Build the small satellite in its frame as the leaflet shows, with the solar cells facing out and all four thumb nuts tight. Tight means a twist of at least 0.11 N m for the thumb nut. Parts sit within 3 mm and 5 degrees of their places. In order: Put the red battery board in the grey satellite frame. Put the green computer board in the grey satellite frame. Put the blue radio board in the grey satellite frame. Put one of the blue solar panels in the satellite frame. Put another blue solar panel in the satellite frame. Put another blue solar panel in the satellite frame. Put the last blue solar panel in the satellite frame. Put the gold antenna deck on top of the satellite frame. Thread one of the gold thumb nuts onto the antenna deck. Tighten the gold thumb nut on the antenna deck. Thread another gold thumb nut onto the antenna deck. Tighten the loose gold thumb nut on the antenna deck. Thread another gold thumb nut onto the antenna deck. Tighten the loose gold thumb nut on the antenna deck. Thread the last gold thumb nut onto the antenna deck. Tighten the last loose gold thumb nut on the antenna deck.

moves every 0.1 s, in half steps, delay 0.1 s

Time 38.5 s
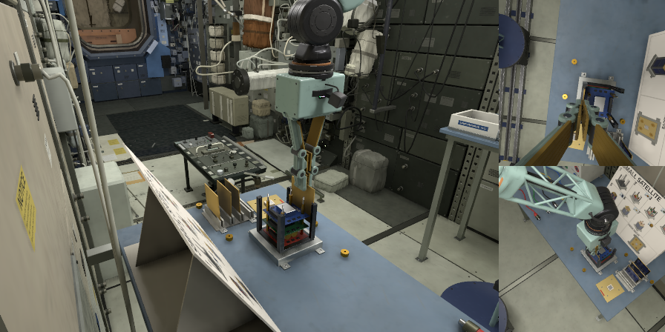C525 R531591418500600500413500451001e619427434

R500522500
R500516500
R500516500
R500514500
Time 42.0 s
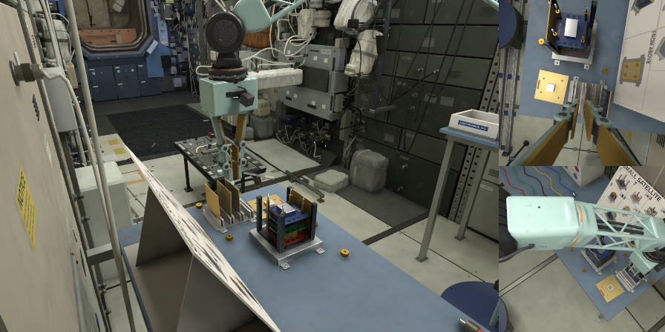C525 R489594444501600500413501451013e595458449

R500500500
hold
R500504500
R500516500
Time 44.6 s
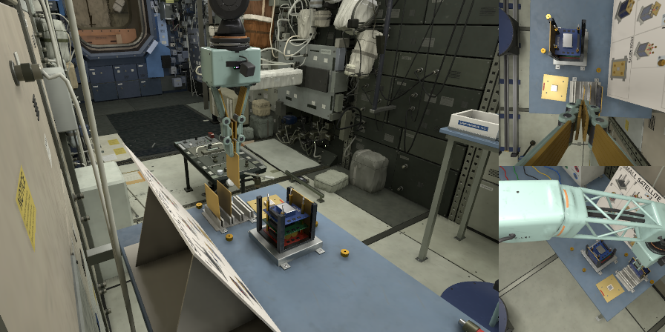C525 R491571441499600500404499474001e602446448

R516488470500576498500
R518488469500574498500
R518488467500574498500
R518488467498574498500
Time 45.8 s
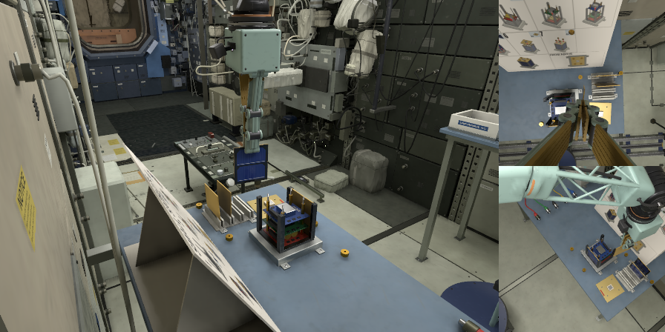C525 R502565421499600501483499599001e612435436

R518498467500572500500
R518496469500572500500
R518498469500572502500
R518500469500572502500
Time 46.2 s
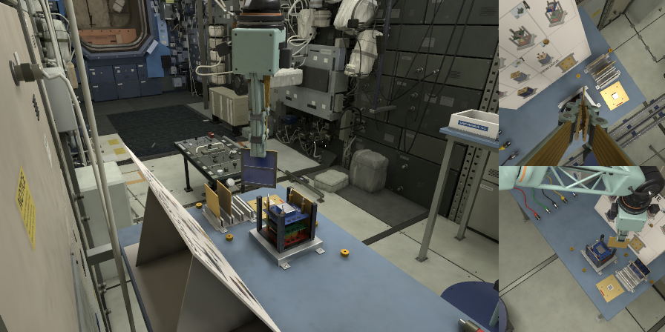C525 R507565414499600502538499592001e614433432

R518502469500566502500
R516502472500560502500
R513506478500550502500
R508510485500538502500
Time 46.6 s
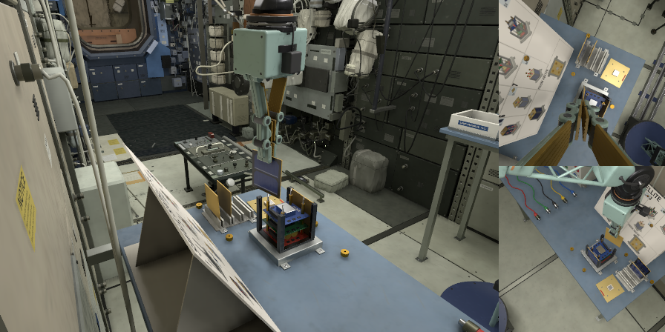C525 R510565408498600504577500563001e617431428

R505518489500524500500
R503524494500512500500
R502520498500506500500
hold
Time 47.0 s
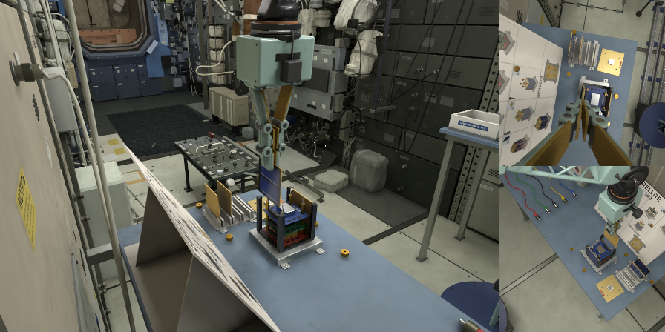C525 R511570406498600504587500550001e616432427

hold
R500504500
R500510500
R500512500
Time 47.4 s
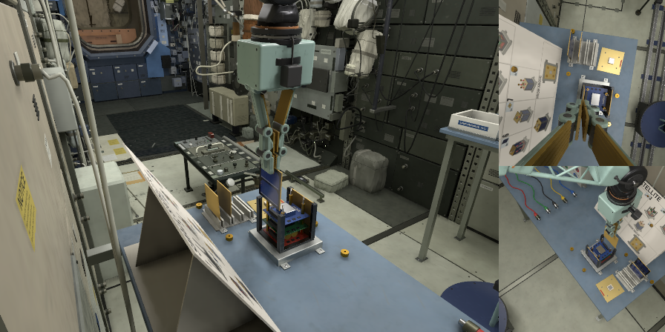C525 R511571406498600504587500550001e615433427

R502508498
R501504496500500502500
R501502496
R500504500496500499500
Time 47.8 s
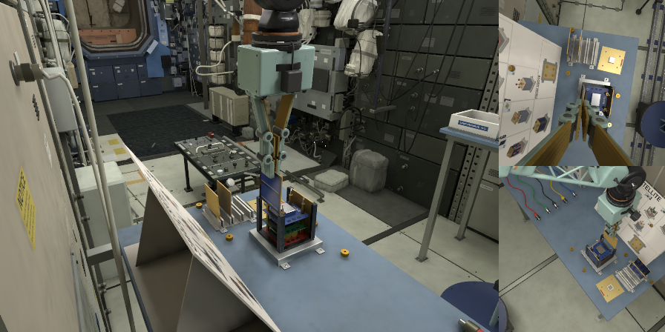C525 R512572405497600504587500550001e615433426

R497508506491500495500
R497506506491500495500
hold
hold
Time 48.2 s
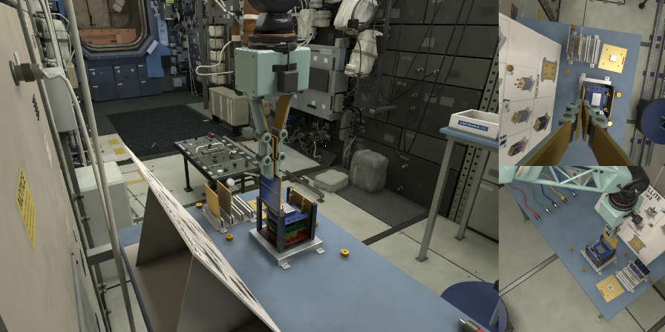C525 R511573407500600499587500550001e613434429

hold
hold
hold
R500520500
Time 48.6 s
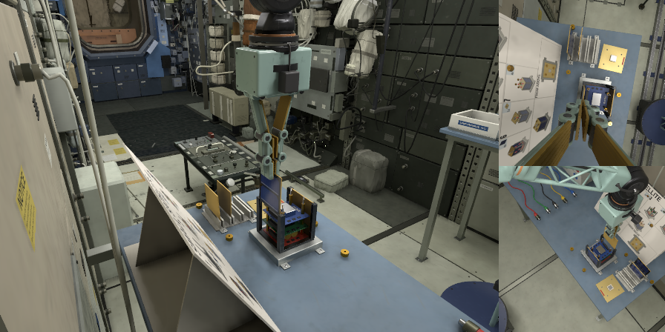C525 R511573406499600500587500550001e614434428

R500542500
R500558500
R500558500
R500556500
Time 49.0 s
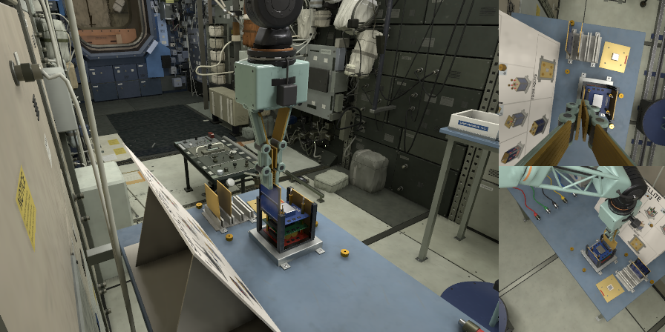C525 R511584406500600500587500550001e610439428

R500550500
R500538500
R500524500
R500514500
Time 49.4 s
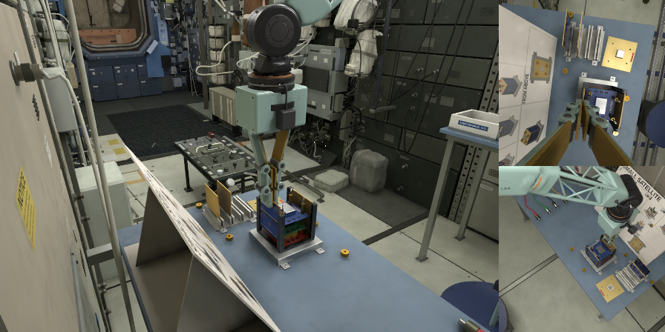C525 R511592406500600500587500550001e607443427

R500512500
R500516500
R500514500
hold
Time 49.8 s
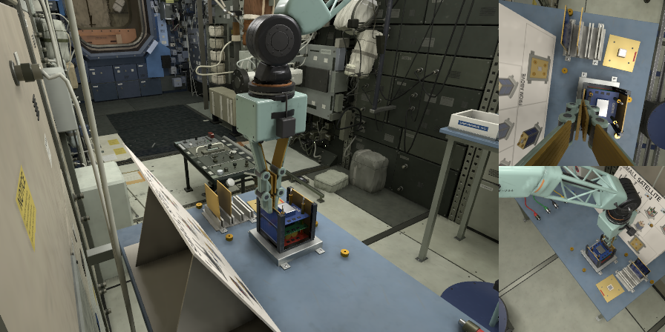C525 R511596406500600500587500550001e606444427

hold
R500502500500500500510
R500502500500500500507
hold
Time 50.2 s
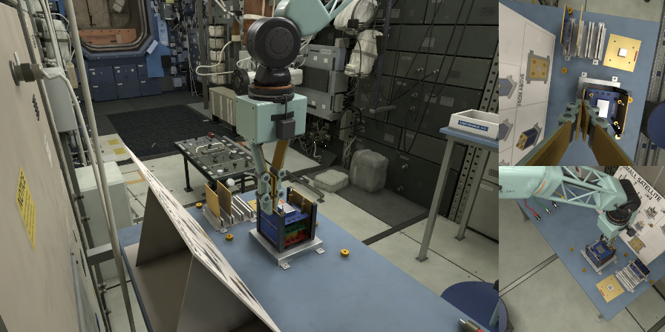C525 R511596407500600500587500550011e606444427

hold
hold
hold
R500476500
R498450502
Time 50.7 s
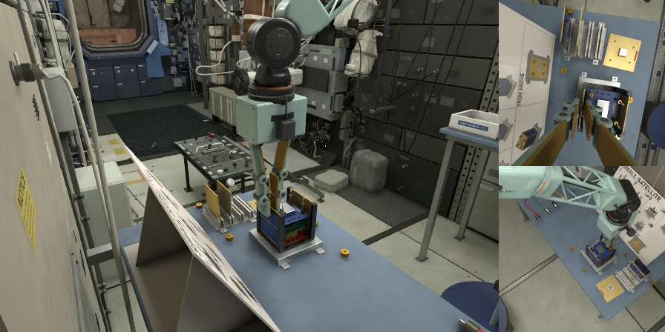C525 R511594406500600500587500550013e607443427

R490430515
R474432530
R454458552
R439490571
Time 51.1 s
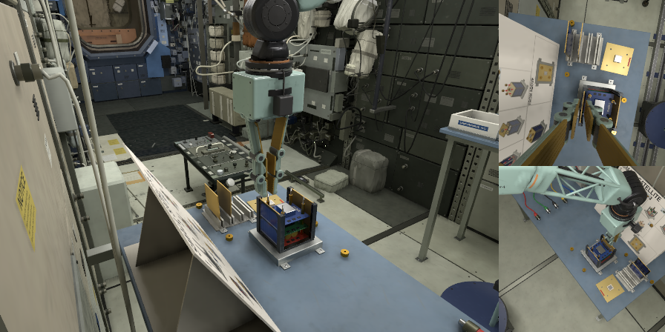C525 R507581411499600500587501550013e608440432

R432516581
R432524581
R435532577
R439540572
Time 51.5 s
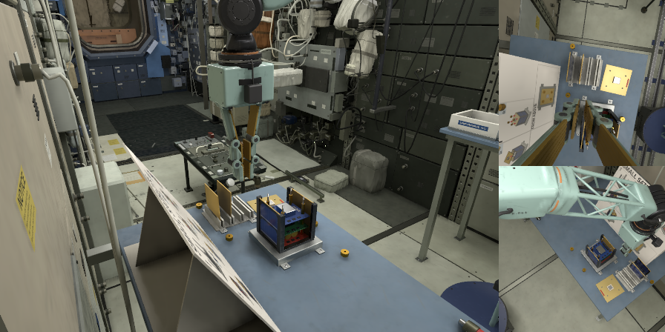C525 R491585430501600499587499550013e598453441

R449538559
R462534545
R477530525
R488528514
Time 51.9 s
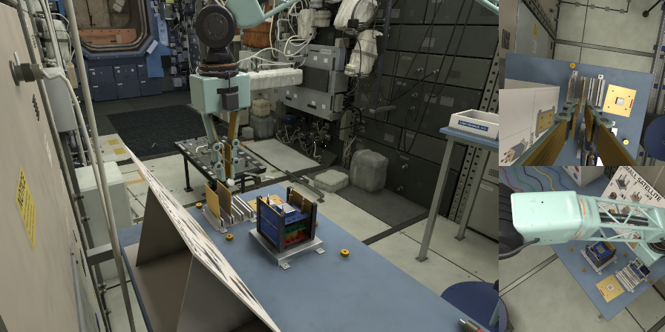C525 R483591440501600499587499550013e592464447

R495516505
hold
hold
R502516500
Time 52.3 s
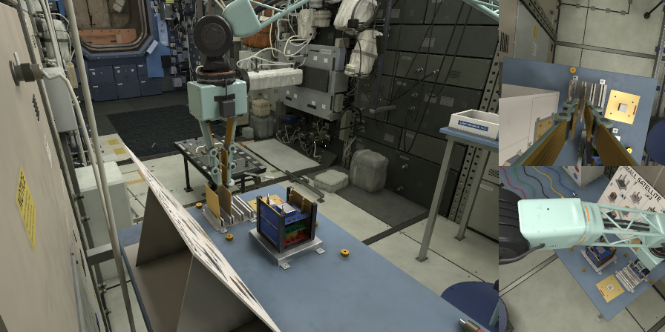C525 R482594440500600500587500550013e591465447

R502530502
R500534500
R500524500
R500514500
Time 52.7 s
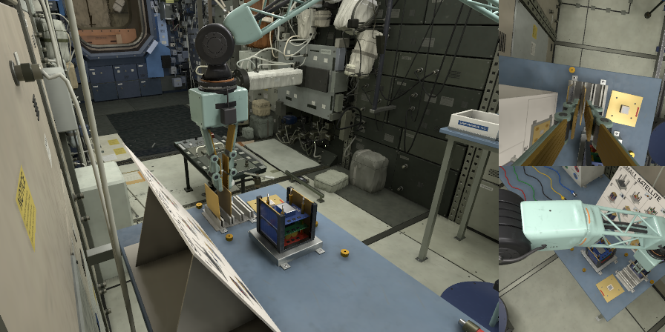C525 R482600441500600500587500550013e590467447

hold
hold
R498498500500500500487
hold
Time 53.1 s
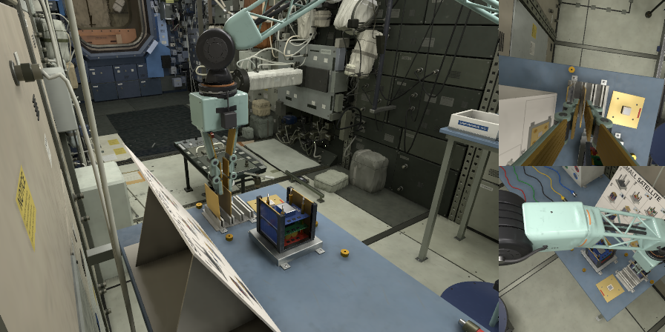C525 R482601441500600500587500550013e590468447

R500500500
hold
hold
hold
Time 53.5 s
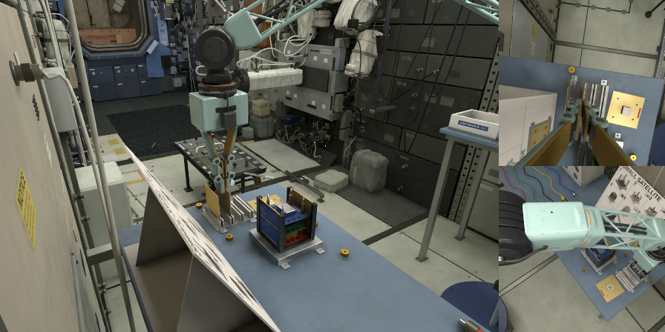C525 R482601441500600500587500550001e590468447

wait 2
R500474500
R500446500
R502416500
R502404498500502500500
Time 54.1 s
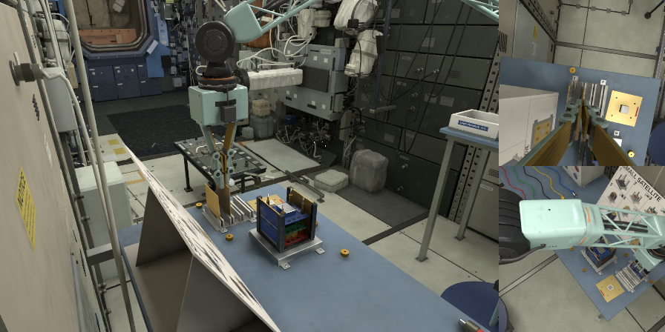C525 R482590441499600500587501550001e593462447

R509396493500510498500
R520406483500520498500
R544436464499542496500
R563462445500562498500
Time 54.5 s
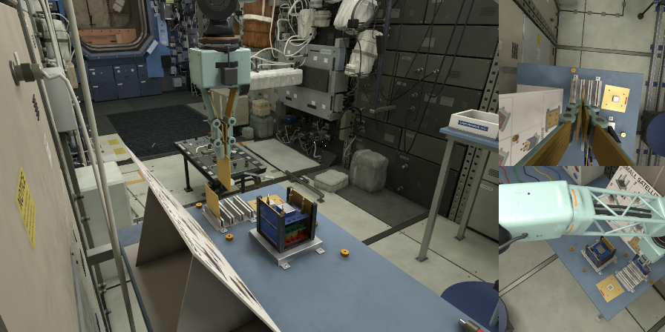C525 R486572438499600499592501539001e600450445

R571476438502570498500
R573476438500572498500
R573480438498572496500
R575484440498572496500
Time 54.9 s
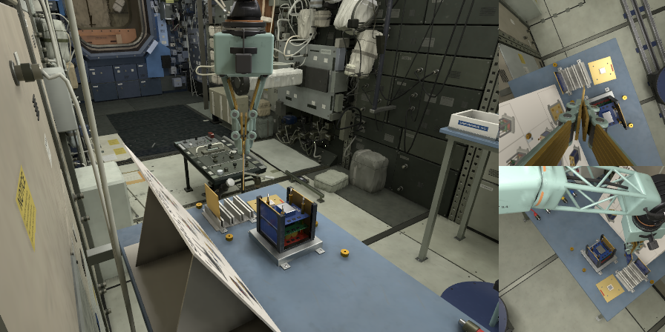C525 R501567425498600500599502486001e612434438

R573490438496572499500
R573494438496572499500
R571496440494568499500
R565500445494564499500
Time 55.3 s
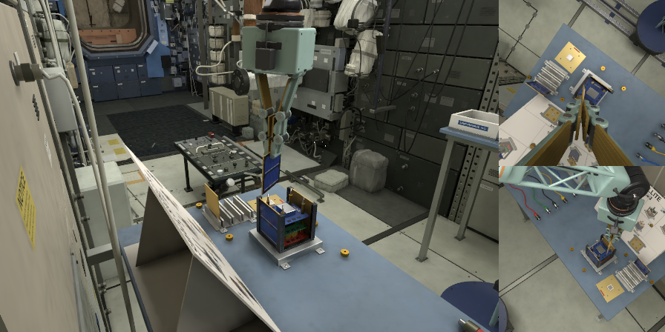C525 R517565411496600499577503436001e623423432

R553506457494550499500
R536514469496534499500
R518524484498520498500
R507524495
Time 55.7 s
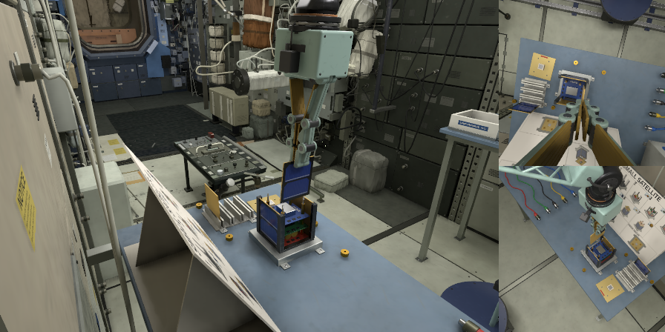C525 R528568403495600498550501413001e628419428

R500516500
hold
hold
hold
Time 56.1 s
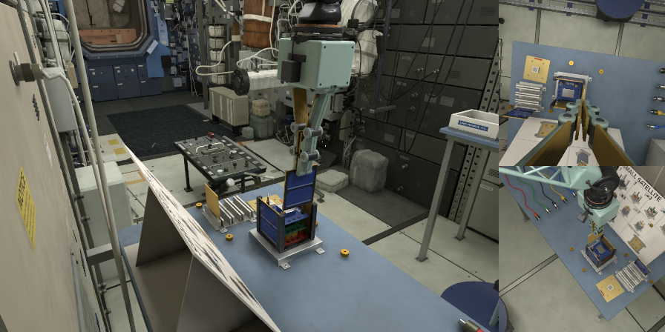C525 R528570402495600497550500413001e627420428

R500506500
R500510500
R500510500
R502508502
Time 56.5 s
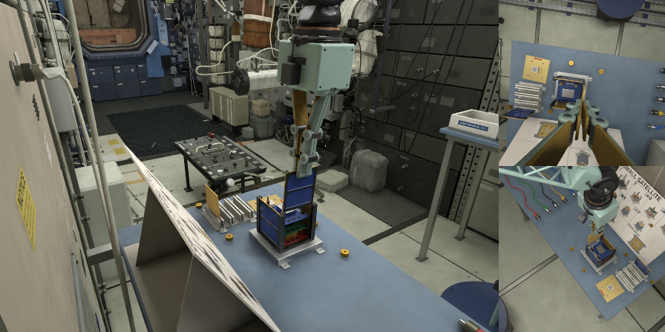C525 R528571402495600498550500413001e627421428

hold
R504504501
R500504500501502494500
R494506497505502491500
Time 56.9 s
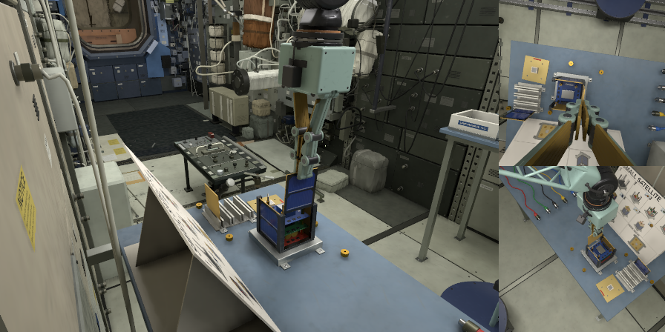C525 R528572403496600498549500413001e626421428

R494508497505500491500
hold
hold
hold
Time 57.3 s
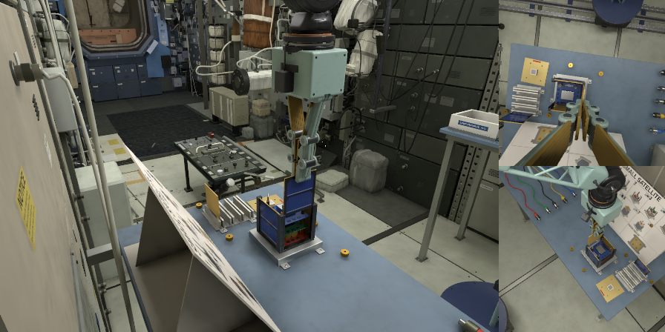C525 R527573402499600500549500413001e623424427

R500520500
R498542500
R498556500
R500556500
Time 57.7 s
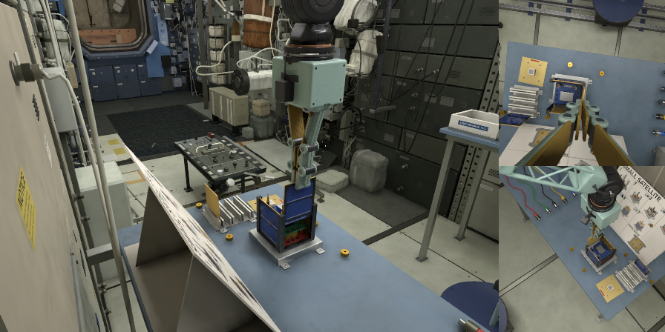C525 R527582402500600500549500413001e620428426

R500554500
R500552498
R500536498
R500522500
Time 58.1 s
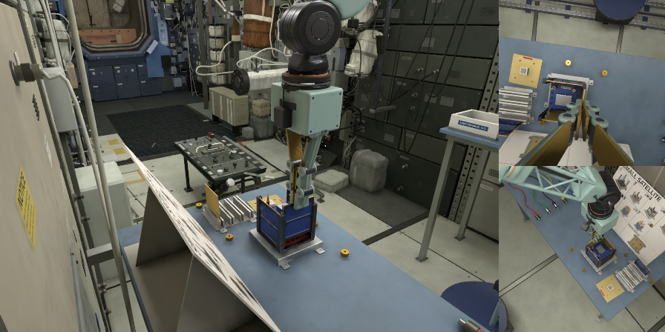C525 R527591402500600500549500413001e616433425

R500516500
R500516500
R500514500
R500512500
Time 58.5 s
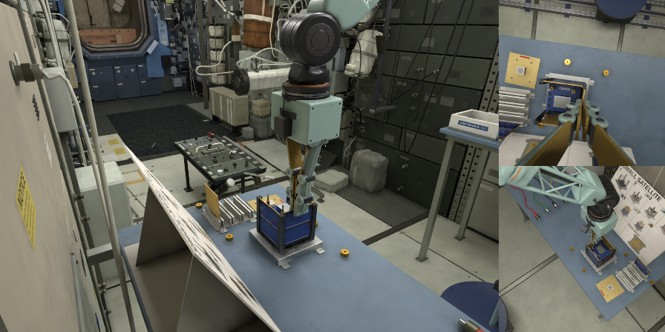C525 R527595402500600500549500413001e615434424

hold
hold
R500502500500500502510
R500502500500500500507
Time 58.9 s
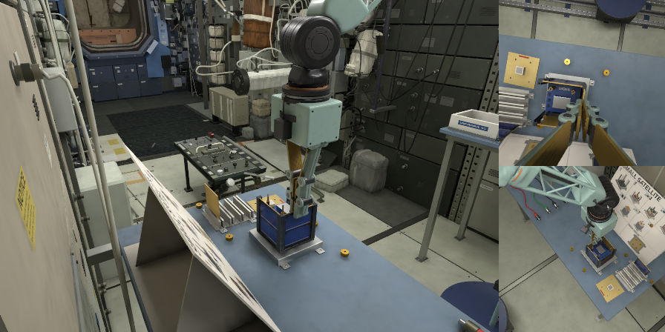C525 R527595402500600500549500413001e614434424

hold
R498502500
hold
hold
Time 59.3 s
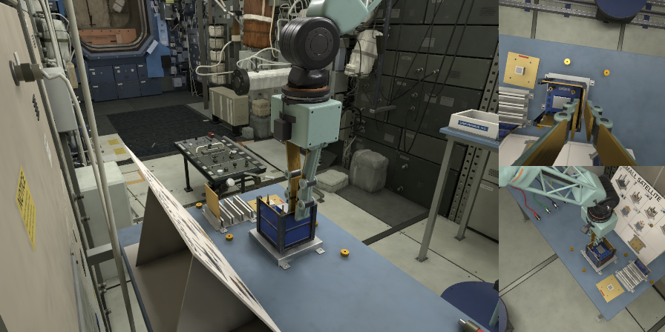C525 R527596402500600500549500413013e614435424

hold
hold
R500476500
R498452502500498500500
R489430509500488500500
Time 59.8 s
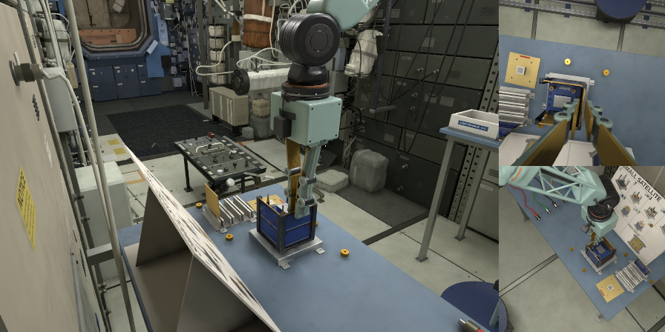C525 R527590402500600500550500413013e616432425

R472432518500476500500
R448456535500458500500
R428486550500440498500
R418508555500430498500
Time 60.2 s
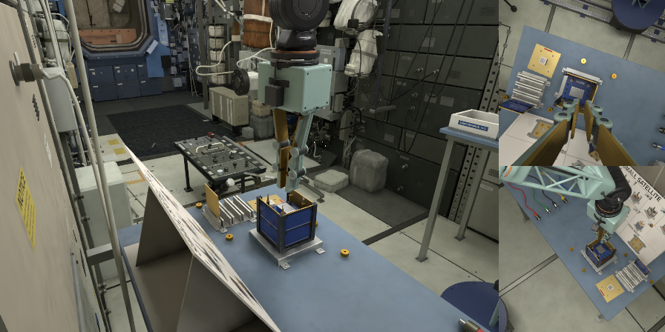C525 R517580409500600500573500432013e614433430

R418510555500430500500
R420510555500430502500
R418518555501430504500
R420524555501430504500
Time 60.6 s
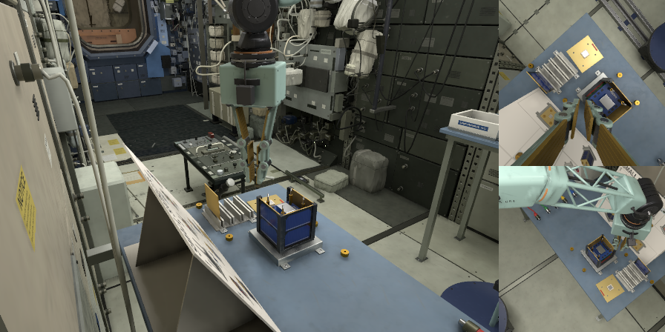C525 R499583421501600499598499479013e603446436

R420526555501430504500
R422532550501432504500
R428532548501436504500
R441530540501448504500
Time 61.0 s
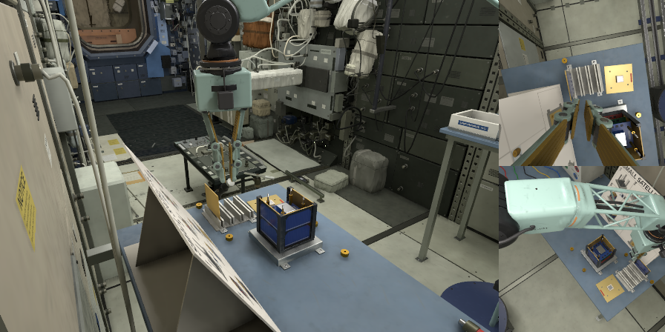C525 R481589433502600499594499535013e592464442

R454528532501460504500
R472526520501476506500
R485524508503488506500
R494516501502496504500
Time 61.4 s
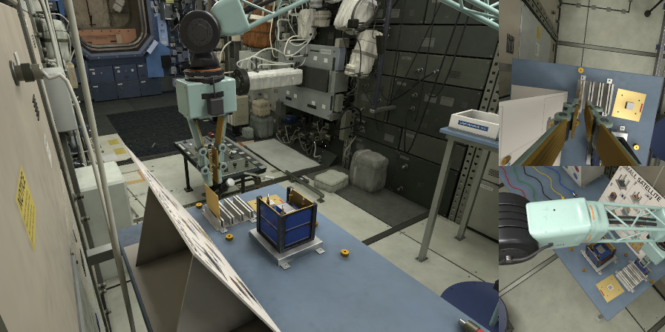C525 R476593437501600499587500549013e588473445

hold
R500500500
hold
R500504500
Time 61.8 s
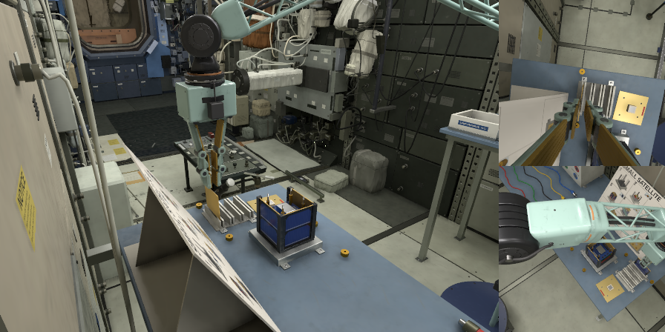C525 R476594437500600500587500549013e588473445

R500516500
R498528500
R498532500
R500524500
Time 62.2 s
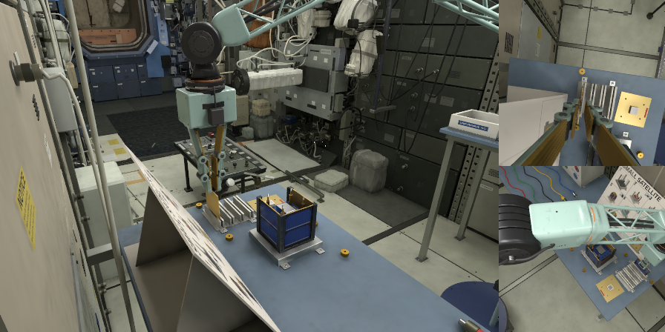C525 R476599437500600500587500549013e587475445

R502514500
hold
hold
R500498500500500500487
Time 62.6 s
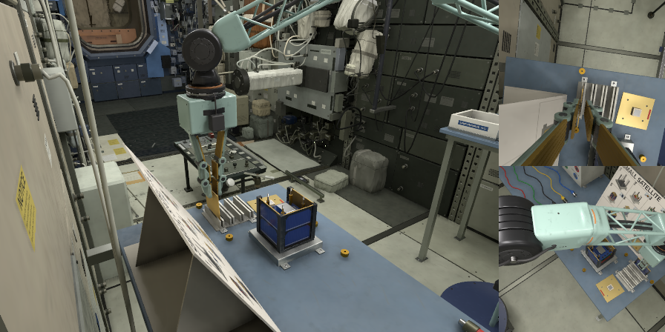C525 R476601437500600500587500549013e587475445

hold
hold
hold
hold
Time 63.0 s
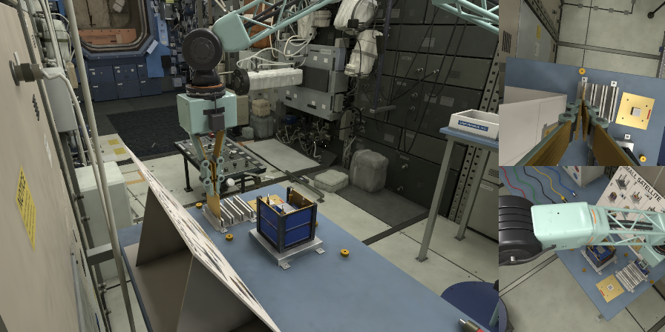C525 R476601437500600500587500549001e587475445

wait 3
R500478500
R502454500500498500500
R513428494500484500500
R523422491500466498500
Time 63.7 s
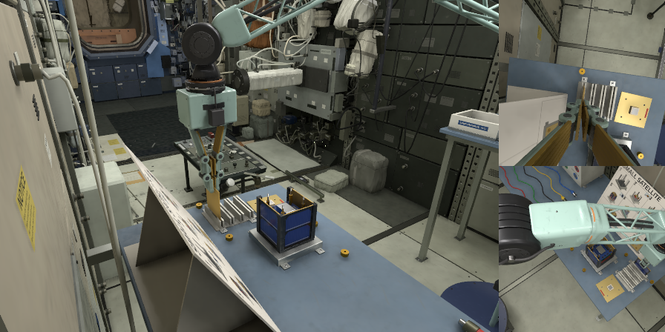C525 R477592436499600500584501554001e589469445

R539424487500448498500
R546436482500438498500
R550442481502434498500
R550444481501432496500
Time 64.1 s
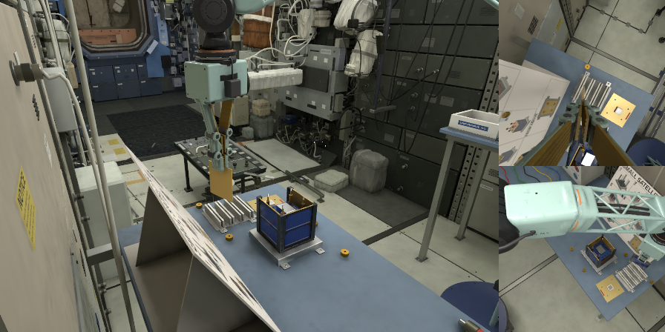C525 R485579433498600500558501581001e598453443

R552448481501432496500
R554454479501434494500
R560466478501434494500
R563476476501434494500
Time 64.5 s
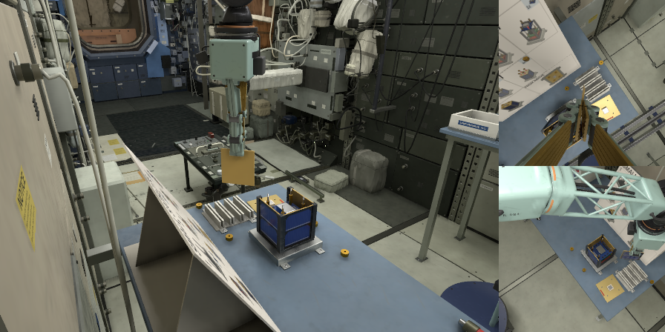C525 R498568428499600501504499600001e608439440

R565486475501436492500
R564494478501440492500
R554506481501450492500
R540510485501464492500
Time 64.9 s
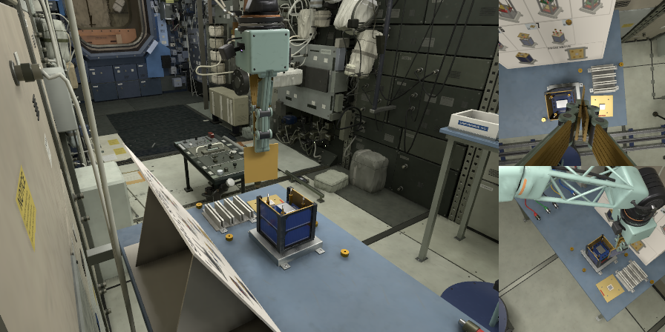C525 R512566423502600502460499592001e615431437

R521518491499478494500
R510520497499490496500
R504514499
hold
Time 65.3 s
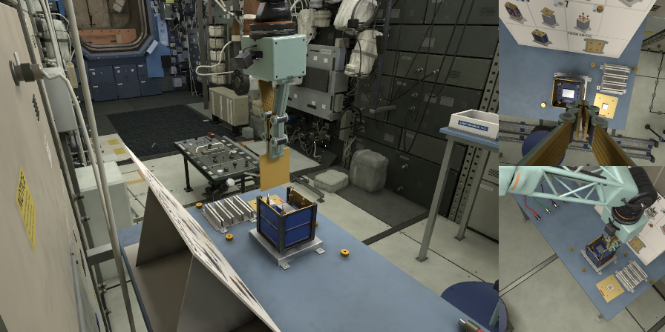C525 R515570422505600502450500587001e615431436

hold
hold
R500506500
R500510500
